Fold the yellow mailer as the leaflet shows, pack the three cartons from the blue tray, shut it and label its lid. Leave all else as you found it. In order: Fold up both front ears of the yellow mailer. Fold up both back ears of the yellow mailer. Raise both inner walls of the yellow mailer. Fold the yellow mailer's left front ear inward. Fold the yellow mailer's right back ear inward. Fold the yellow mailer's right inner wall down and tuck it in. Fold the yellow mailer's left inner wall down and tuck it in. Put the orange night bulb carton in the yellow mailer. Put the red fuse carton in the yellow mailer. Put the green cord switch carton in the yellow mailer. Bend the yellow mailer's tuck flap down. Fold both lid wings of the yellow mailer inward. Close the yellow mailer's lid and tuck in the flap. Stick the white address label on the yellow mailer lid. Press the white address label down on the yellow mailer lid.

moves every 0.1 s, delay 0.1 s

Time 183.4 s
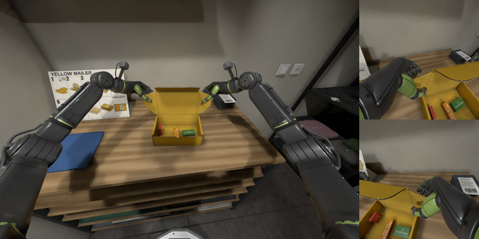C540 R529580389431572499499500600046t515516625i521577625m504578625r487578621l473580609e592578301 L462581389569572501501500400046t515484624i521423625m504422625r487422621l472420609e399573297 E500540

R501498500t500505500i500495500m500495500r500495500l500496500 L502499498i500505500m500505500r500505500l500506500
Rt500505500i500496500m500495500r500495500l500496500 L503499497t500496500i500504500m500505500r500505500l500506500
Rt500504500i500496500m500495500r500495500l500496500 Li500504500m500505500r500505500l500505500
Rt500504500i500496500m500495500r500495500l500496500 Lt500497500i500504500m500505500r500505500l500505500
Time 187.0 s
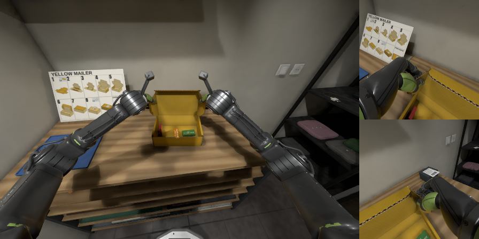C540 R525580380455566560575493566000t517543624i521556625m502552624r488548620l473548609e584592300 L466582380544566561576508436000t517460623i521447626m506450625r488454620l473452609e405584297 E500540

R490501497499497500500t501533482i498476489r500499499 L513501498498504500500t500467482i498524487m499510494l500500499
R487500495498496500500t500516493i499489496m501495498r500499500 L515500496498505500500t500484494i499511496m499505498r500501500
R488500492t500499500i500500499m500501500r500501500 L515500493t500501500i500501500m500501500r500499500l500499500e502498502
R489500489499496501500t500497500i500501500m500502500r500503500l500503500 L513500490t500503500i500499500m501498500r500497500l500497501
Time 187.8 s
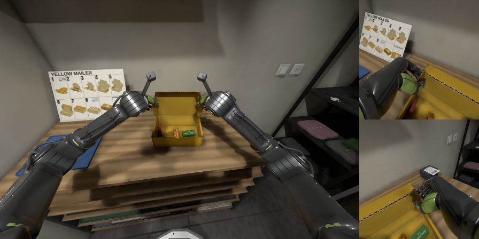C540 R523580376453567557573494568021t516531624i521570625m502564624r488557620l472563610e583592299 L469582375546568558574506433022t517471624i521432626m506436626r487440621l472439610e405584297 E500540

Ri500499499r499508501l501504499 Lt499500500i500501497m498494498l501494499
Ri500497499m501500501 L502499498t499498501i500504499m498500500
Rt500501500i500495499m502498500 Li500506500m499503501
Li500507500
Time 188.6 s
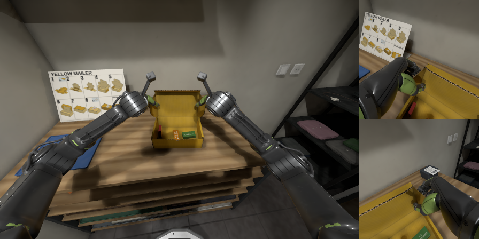C540 R523580376453567557573494568024t515529624i521570625m505565626r487565621l473567609e584592299 L469582375546568558574506433023t515472625i521432626m504435625r488435621l473433609e405584297 E500540

Ri500493499 Li500509499
R497500498
Li500508498
Ri501493499 Li500508498
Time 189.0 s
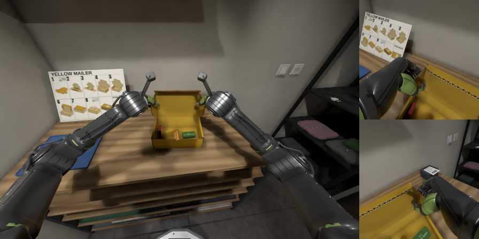C540 R523580376453567557573494568023t515529624i521569626m505564625r487565621l473567609e584592299 L469582375546568558574506433022t515472625i521435626m504435625r488435621l473433609e405584297 E500540

Rm499500500
hold
hold
hold
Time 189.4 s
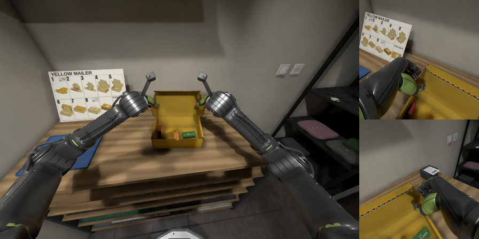C540 R523580376453567557573494568022t515529624i522568626m504564625r487565621l473567609e584592299 L469582375546568558574506433022t515472625i521435626m504435625r488435621l473433609e405584297 E500540

R498498495t500504500i500497499m500496500r500496500l500496500 L502499495t500494500i500503499m500505500r500504500l500505500
R499498492i499498499e504498499 L501498492i500501500
R499498494t500504500m500496500r500496500l500496500 Lt500494500m500505500r500504500l500505500
R498498497t500504500i499500500m500501500r500495500l500496500 L502498497t500494500i500501500m500505500r500504500l500505500
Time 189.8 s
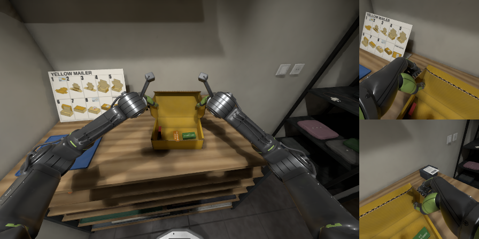C540 R524580374453567557573494568018t515532624i521568625m504562625r487562621l473564609e585592299 L469581373546568557574506433015t515467625i521434626m504439625r488439621l473437609e404584296 E500540

Rt500504500l500496500 Lt500494500m500501500r500504500l500505500
Rt500504500i501500500r500495500l500496500 Lt500494499r500504500l500505500
Rt500504500r500495500l500496500 Lt500494499r500504500l500505500
Rt500504500r500495500l500496500 Lt500497499i500504499m500503499r500502500l500501500
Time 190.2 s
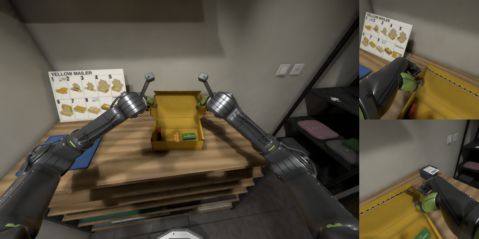C540 R523580374453568557573494568015t515537624i521569625m504563625r487557622l473559609e585592299 L469581373546568557574506433008t515460624i521434626m504440626r488443621l472443609e404584296 E500540

Rt500504500i500499500r501500500l500496500 Lt501493497i500507498m500505498l500499500
Rt500504500l500496500 Lt501489495i500510497m500506498
Rt500500499r500506500l500503501 Lt501489495
Rt500504498i500496499m501498499r500505500l500508500 Li500508498
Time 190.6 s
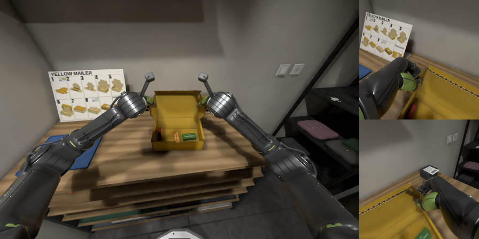C540 R523580374453568557573494568010t515541624i521570626m504564625r488557622l473555609e585592299 L469581373546568557574506433000t516454622i521437625m503442625r488445621l472443609e404584296 E500540

Rt501509496i500493498m501496499l500508500 Lt501492497m501505498
Rt501513495i500491498m500495499r500501500 Li500508498
Rm500496499r500499499
Rt500505498
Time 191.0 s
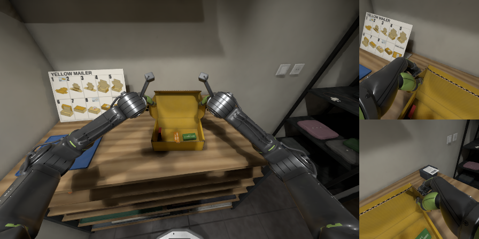C540 R524580374453568557573494568001t516549621i521568625m504562625r488561622l473563609e585592299 L469581373546568557574506433000t516454622i521437625m504442625r488445621l472443609e404584296 E500540

hold
Ri500493498
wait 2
R496501493502501501500 L506501493503499499500
R494504488504502501500 L510503488505497499500
R492505486505502501500 L511505486504497499500
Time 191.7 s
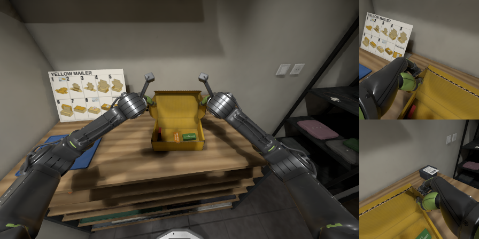C540 R524580373453567558574493567001t516549621i521567625m504562625r488559621l473563609e585592298 L469582372546567559575507434000t516454622i521437625m504442625r488445621l472443609e404585296 E500540

R491506486505502501500 L512506486504498500500
R489509483505502501500m500496498 L513509483505498500500
R488511480505502501500m500495498 L514512480506499499500t499493497m500507497
R490509485 L513510486503500499500e503508498
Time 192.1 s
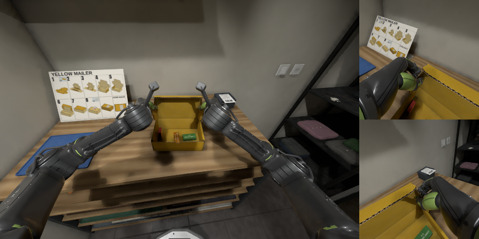C540 R522582368457561566578488562003t517549621i521570625m504564625r488559621l473563609e584597296 L471583367541561567580512441002t517454622i521435625m504440626r488445621l472443609e406589296 E500540

R492506494t499503499 Lt500492496m500507497
Rm501493497 L510504499
hold
R493504498499498500500 L509504498499504499500
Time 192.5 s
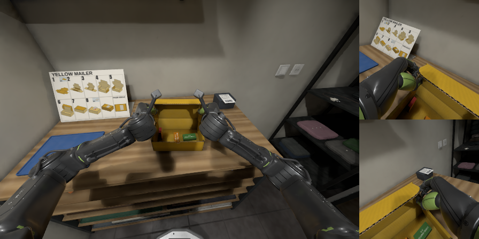C540 R522584365458559569579487559004t517549621i521572625m504565625r488559621l473563609e584599296 L472585364539559571581514444002t517453621i521432626m503439626r488445621l472443609e406590296 E500540

R492505493501498500500 L509505494501504499500t499494497m501508497
R492507488503498501500e502505496 L510507490503504500500
R492510485506497501500 L510510487505504500500
R493512485507497500500 L510512486507504500500
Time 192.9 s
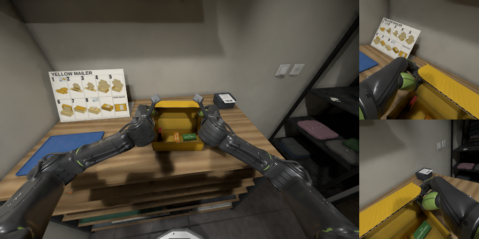C540 R521585362459556572580484558005t517549621i521572625m504565626r488559621l473563609e585600294 L472586361540555573581517444003t517453621i521432626m504439627r488445621l472443609e405592294 E500540

R493513485508496500500m500492497 L509514487508505500500
R494515486508495500500 L508515488508506500500
R495516488508494499500t499503498 L507516488508507501500
R496515490507492498500 L505516490507508502500e486504485
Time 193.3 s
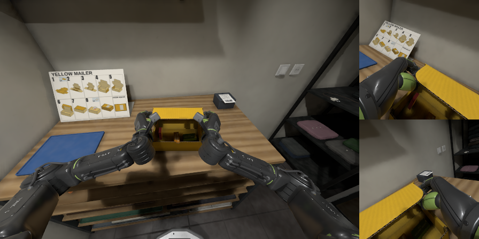C540 R522591356458544579578474556006t516548621i521573625m503565625r488559621l473563609e590606287 L472592356542544580579526444004t517453621i521431626m504438627r488445621l472443609e400598287 E500540

R500510494504488497500 L502511495503512504500e478493486
R503504499501485495500 L499504500500516506500e473484485
R504501500499484494500i500486498 L498501501499516506500e473481485
R504500500498486495500t498507498i500487498m501495499 L497501500499514505500t498490496m500506498
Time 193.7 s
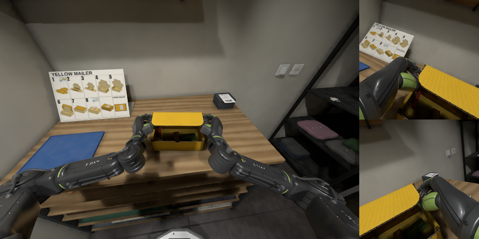C540 R523593355449544574568466566008t518545622i521572625m504562625r488559621l473563609e598604282 L470594355550544575568534435006t519457623i521431626m504440626r488445621l472443609e393595282 E500540

R503500500499491497500t496510496i500488498m501498499 L498501500499510504500t496488496i500512497m500504499
R501501500t493513495m500501500 Lt494486495m500502499
R500501500499497499500
Lt492484494m500501500
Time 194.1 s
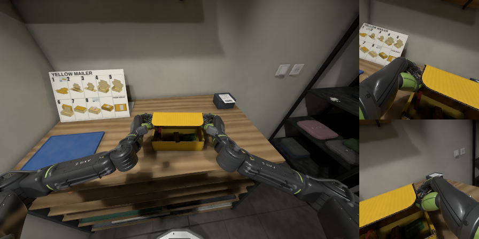C540 R524592355445546570561464571011t520540624i520572626m504561624r488559621l473563609e605600279 L470594355554546571561536430009t522461624i520431626m504442626r488445621l472443609e387591279 E500540

Rt492514495i501490498m500498500
Rt492512495 Lt494488496i501510498m500501500
Rt491509496i501492498m500499500 L499501500t498496499i500503500m500500499
Rt492508497i501493499m500501500 L498500500t500501500i500499500m500499500r500499500l500499500
Rt492506498 Lt500503500i500497500m500496500r500496500l500496500
Rt493506498i501494500m500501501r500501500 L497499500t499504499i500494499m500494500r500494500l500494500
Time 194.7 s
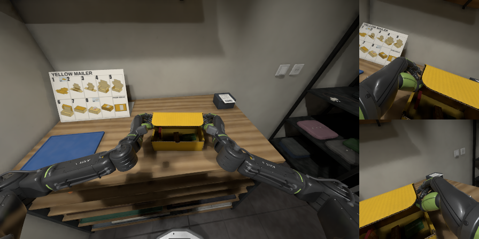C540 R523592355445546570560464571011t520540624i520572625m504561624r488559621l473563609e605599279 L470594355555546570561536429011t523462624i520431626m504442625r488445621l472443609e387590279 E500540

Rt494505498 Lt494515500i500488499m500487500r500485500l500488500
Rt494505498i501495499 Lt491517500i501493500r500487500
Rt494504499r500501501 L499499499t490516499i501501500r500490500l500490500
Lt492510499i501507500l500494500
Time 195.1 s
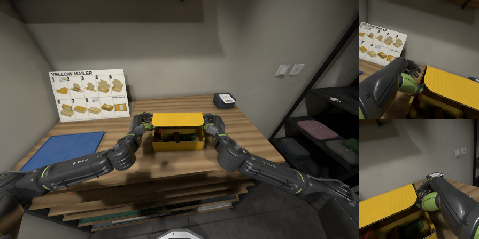C540 R524593355444547569560465572012t519541624i521573626m504562625r488560621l473563609e605599279 L469594355555547569559536428039t518479624i521421626m504429625r488430621l472430609e386589278 E500540

Rt495503499 Lt494505499i500506500
Rr500499500 L501500496t496501500
L500502492499501500500t498498500
L499505484496504502500t500497500
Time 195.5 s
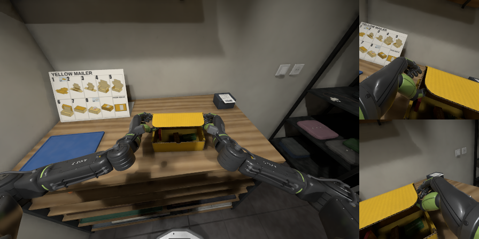C540 R524593355444547569559465572012t518540624i521573626m504562625r488561622l473563609e605599279 L469594354556547569559535428043t511486624i521428626m504428625r487427621l472426609e385589277 E500540

L495507477492508505500t501496500
L482506477488513506500t503495501
L469500484486515506500t503496501
L472484500486512508500t503497501
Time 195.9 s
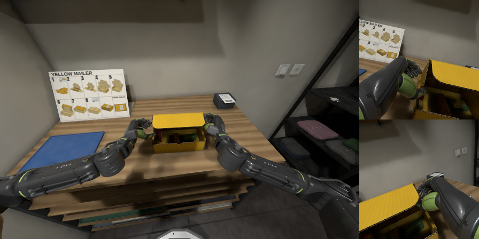C540 R524593355444547568559465573011t517541624i521572625m504562625r488560622l473563609e605599279 L463598345561560552545528415038t513481624i521428626m504428625r487427621l472426609e374578265 E500540

L483469516488508511500
L490462524489506513500t501499500e503469519
L491461526489506513500
Rt499502499i500497500 L493459526489506513500
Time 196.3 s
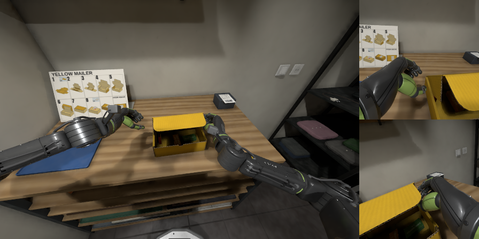C540 R524593355444547568559465573009t515542623i521571625m504562625r488560622l473563609e606599279 L456587350556575535532519407036t515479625i521428626m504428625r487427621l472426609e373567268 E500540

L497459525489506513500
L511462524490507513500
L526467522490507513500
L539477517490506513500
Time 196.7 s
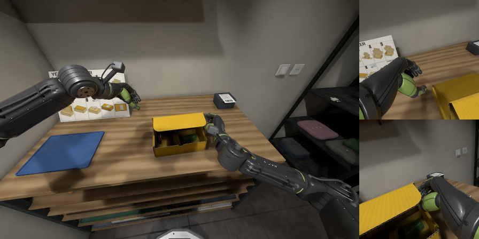C540 R524593355444547568559464573009t515542623i521571626m504562625r488560622l473563609e606599279 L455571361543589517520509402036t515478625i521428626m504428625r487427621l472426609e382556283 E500540

L548487511490505513500e552473540
L550496505490505513500e553476533
L549501499490506513500e554479527
L543508491490506513500
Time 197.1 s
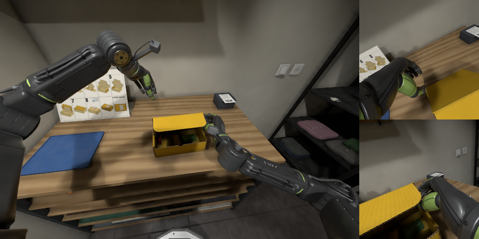C540 R523593355444547568559465573009t516542623i521570626m504562625r488560622l473563609e605599278 L476565366522597496509493401036t515478625i521428626m504428625r487427621l472426609e410542303 E500540

L538512486491506513500
L532514484492505511500
L526514483493504508500
L520512485496502505500
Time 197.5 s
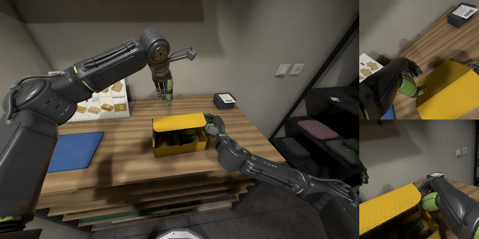C540 R523593355444547568559465573009t516542623i521570626m504562625r488560622l473563609e605599278 L491571360503598481504481402036t515478625i521428626m504428625r487427621l472426609e426540309 E500540

L515509487
L508504492
hold
hold
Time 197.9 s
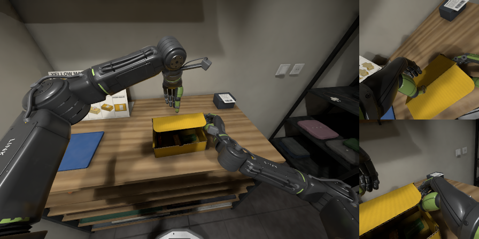C540 R523593355444547568559465573009t516542623i521570626m504562625r488560622l473563609e605599278 L497574355500598479503479402036t515478625i521428626m504428625r487427621l472426609e429540309 E500540

Rt500502500
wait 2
L498499500
hold
L499499499
hold
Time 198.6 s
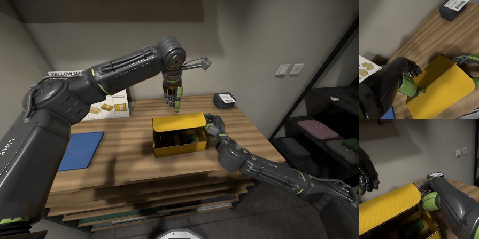C540 R523593355444547568559465573009t516542623i522570626m504562625r488560622l473563609e605599278 L497574356500598479503479402036t515478625i521428626m504428625r487427621l472426609e429540309 E500540

hold
L500500496500498500500t500512500i500489500m500489500r500489500l500488500
L500502494500496500500t500523500i500477500m500477500r500482501l500481498
L500503494500495500500t500526500i500477500m500475500r500475500l500479496
L500503493500495500500i500484499m500483499r500482500
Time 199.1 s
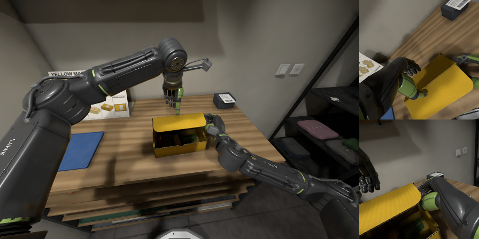C540 R523593355444547568559465573009t516542623i522570626m504562625r488560622l473563609e605599278 L497575354501598479508479403077t515499625i521407626m504407626r487409622l472407608e429541310 E500540

L500502493500495500500t500508499i500492499r500490499l500494497
L500502493499495499500l500496498
L500502493499495499500i500499500
L499502494500495500500l501500500
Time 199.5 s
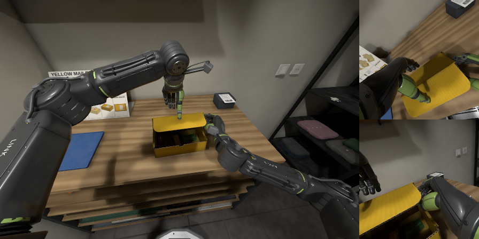C540 R523593355444547568559465573009t516542623i522570626m504562625r488560622l473563609e605599278 L497577352503597478515478404093t515507624i521399625m504400625r487399622l472400604e429541310 E500540

L499501496l501500500
Ll500500501
hold
hold
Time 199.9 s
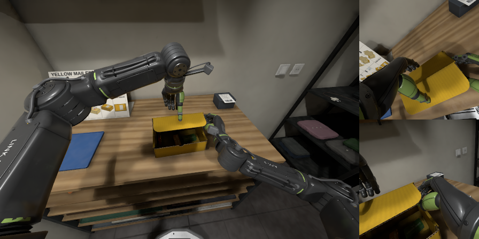C540 R523593355444547568559465573009t516542623i522570626m504562625r488560622l473563609e605599278 L497577351504598478518478404093t515507624i521400625m504400625r487399621l472400605e429541310 E500540

L500506495499500500500
L501514492e496505500
L501517493
L500515494
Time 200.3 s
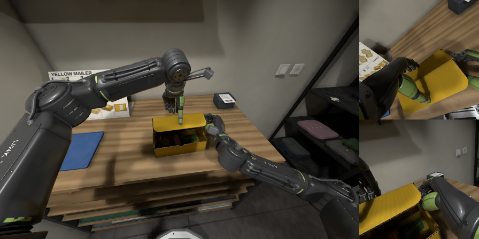C540 R523593355444547568559465573009t516542623i521570626m504562625r488560622l473563609e605599278 L498582348504597477518477404093t515507624i521400625m504400625r487399621l472401605e428543310 E500540

L499508497
L499502498
hold
hold
R500499499
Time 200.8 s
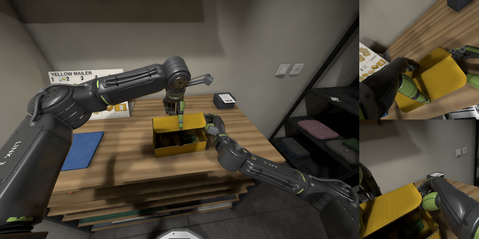C540 R523593355444547568559465573009t516542623i521570626m504562625r488560622l473563609e605599278 L498585348504597477518477404093t515507624i521400625m504400625r487399621l472401605e428544310 E500540

R501498500t500501500i500499500
R502498500t500499500i500501500m500501500r500501500l500501500
R502498500t500497500i500504500m500504500r500504500l500504500
R501498499t500495500i500506500m500506500r500506500l500506500
Rt499481500i500508500m500509500r500511500l500510500
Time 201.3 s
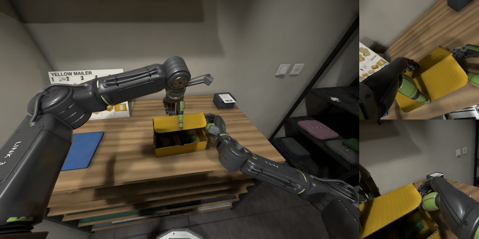C540 R524593355444547568559465573014t517540624i522573626m504564625r488563622l473565609e606598278 L498585348504597477518477404093t515508624i521400625m504400625r487399621l472401605e428544310 E500540

Rt498478500i500503500l500508500 Lt500499500
Rt499486500i500497500
Rt499496500i499494500
Lt500499501
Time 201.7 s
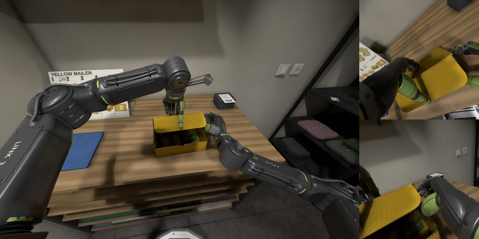C540 R524592355444547568559465573039t515520624i522577626m504572625r488572622l473574609e606598278 L498585347504597477518477404093t515507624i521400625m504400625r487399621l472401605e428544310 E500540

hold
R498498500
hold
R499499499 Lt500499500
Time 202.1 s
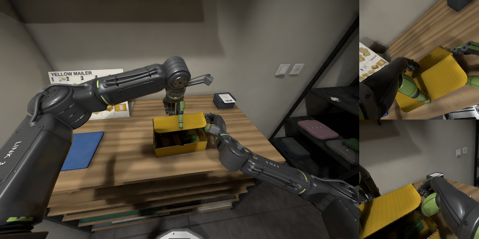C540 R524592355444547568559465573036t515521624i521572626m504572625r488572622l473574609e606598278 L498585348504597477518477404093t515507625i521400625m504400625r487399621l472401605e428544310 E500540

hold
hold
R499500496
R501502492500497500500
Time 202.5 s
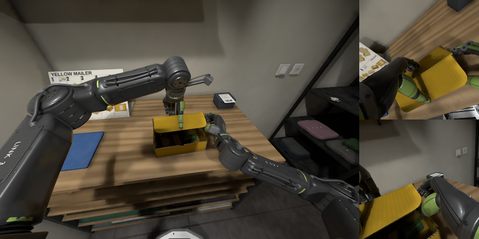C540 R524592355444547568559465573036t515521624i521572626m504572625r488573622l473574609e606598278 L498585347504597477518477404093t515507624i521400625m504400625r487399621l472401605e428544310 E500540

R505506486496484497500e530476481
R511508481492472494500e546454469
R523505483489473494500e544445466 L500499499
R533501489488480493500e534446469 Lt499499500
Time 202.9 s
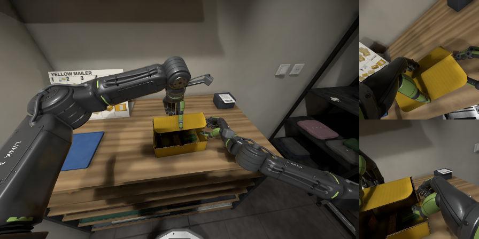C540 R527596348431555547534468588036t515521624i521573626m504572625r488573622l473574609e617589270 L498585347504597477518477404093t515507624i521400625m504400625r487399621l472401605e427545310 E500540

R534493500496489489500e520458479 L500501500502500500500
R530485512507496484500e509477489 L500504500504500500500
R526483517513498481500e504487495 L500507501505500501500
R525483518514499481500 L499507502506500501500t501499501
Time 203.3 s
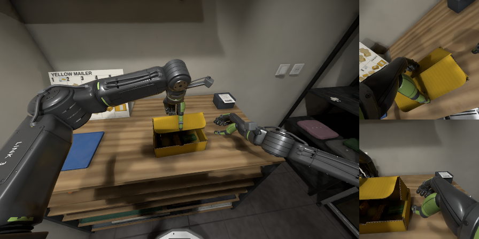C540 R542593350438569537515464592036t515521624i521572626m504572625r488573622l473574609e627572261 L498586348503598481518481404092t514507624i521400625m504400625r487399621l472401605e427545310 E500540

R525483518514500481500 L499507503505500501500
R524483517514500481500 L498508504504499501500t502499501
R524484517514499481500 L498509505503499500500
R523485517514499481500 L498509506t502498501
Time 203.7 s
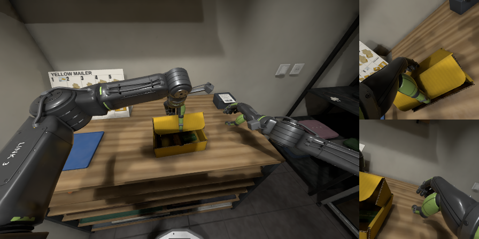C540 R554586359459574553500442582036t515521624i521572626m504572625r488573622l473574609e628567260 L498590350502599487519487403094t514508624i521400625m504400625r487399621l472401605e427546310 E500540

R516490511510500487500 L497509507500500500500
R506496504 L497508507499500500500t502497501
L498505505t501496501
hold
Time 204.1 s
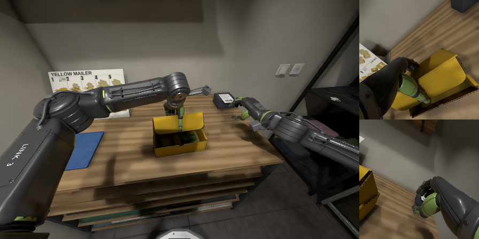C540 R560583363470573561491434575036t515521624i521572626m504572625r488573622l473574609e628566259 L497593354502599487519486403095t515509624i521400625m504400625r487399621l472401605e427549311 E500540

Lt501495501
hold
Lt500497500i500504500m500504500r500504500l500503502
Lt500499500i500506500m500506500r500505500
L499500499t500498500i500501500m500501500r500506500l500503502
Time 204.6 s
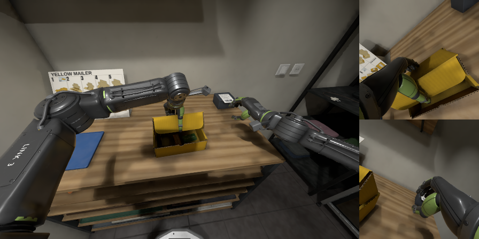C540 R560583363469573561491434575036t515521624i521572626m504572625r488573622l473574609e628566259 L497594354502599487519487403093t516508624i521400625m504400625r487400621l472402606e427549311 E500540

L500504495505500501500t500489502i500503501m500501500
L500508491512500502500
L500511490514500503500t500488502i500505501m500503501l500501500
L501512491514500503500t500493501i500506501m500504501r500503500e500500500
